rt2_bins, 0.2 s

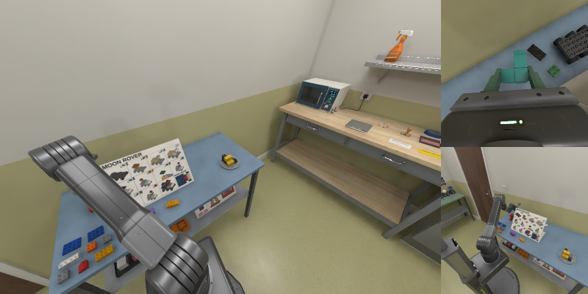R 777 277 100, 64 -20 -74, -30 -95 0, 55. Base. Camera -90 -38 777, 70 -37 -60, -47 -89 0

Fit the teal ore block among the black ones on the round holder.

0 130 128 136 128 128 128 151 128 128 128
